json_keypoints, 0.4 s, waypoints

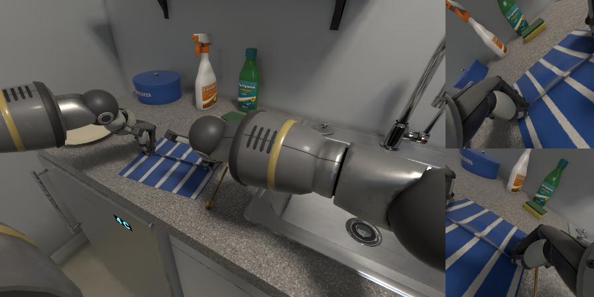R 610 306 923, -1 27 -96, 98 17 4, 0, tips 13 32 105, 21 41 105, 5 43 104, -8 33 50, -18 33 45. L 579 482 924, 2 1 -100, -98 -17 -2, 0, tips 12 -30 106, 20 -39 105, 7 -40 106, -8 -34 50, -18 -34 46. Camera 254 44 1290, 70 42 -58, 52 -86 0
{"right": {"points": [610.5, 273.7, 1038.8, 599.7, 304.2, 922.9, 619.4, 307.7, 923.7], "thumb": [12.9, 31.8, 105.1], "index": [21.1, 40.7, 105.1], "middle": [5.2, 42.7, 104.0], "ring": [-8.1, 33.3, 49.5], "little": [-17.7, 32.9, 44.7]}, "left": {"points": [576.1, 481.6, 1043.5, 568.9, 480.5, 923.3, 588.6, 484.0, 923.8], "thumb": [12.3, -29.9, 105.5], "index": [20.3, -39.1, 104.6], "middle": [6.7, -39.9, 106.0], "ring": [-8.2, -33.5, 50.3], "little": [-18.1, -33.5, 45.5]}}

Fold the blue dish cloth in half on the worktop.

{"right": {"points": [633.0, 276.4, 1068.4, 621.7, 306.6, 952.3, 641.9, 310.0, 953.1], "thumb": [13.7, 48.0, 99.1], "index": [18.0, 33.6, 102.1], "middle": [5.2, 37.9, 102.3], "ring": [-8.2, 33.4, 48.7], "little": [-17.6, 33.7, 43.7]}, "left": {"points": [596.9, 487.1, 1074.1, 589.2, 485.8, 953.9, 608.9, 489.1, 954.3], "thumb": [14.3, -49.5, 98.8], "index": [17.2, -31.8, 101.8], "middle": [3.6, -30.7, 101.1], "ring": [-8.2, -34.5, 48.3], "little": [-18.1, -34.8, 43.0]}}
